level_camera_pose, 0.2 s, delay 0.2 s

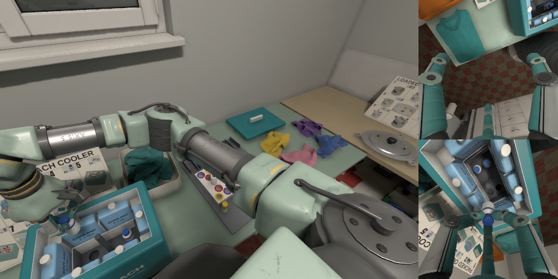R -352 436 197, -8 100 3, -47 -1 -88, 15, tips 0 -16 146, 14 7 146, -14 7 146. L -602 191 -66, 0 100 0, 79 0 62, 142, tips 0 82 147, 71 -41 147, -71 -41 147. Base. Head -38 41. Camera 732, 0 66 75, 100 0 0
R412609299492600503453499412015t500500500i500500500m500500500 L349548233500600500579500562142t500500500i500500500m500500500 B500500500 E500500

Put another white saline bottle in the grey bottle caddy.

R407623297491600503446498416000t500513494i482490489m518491489 L350548234 E501500
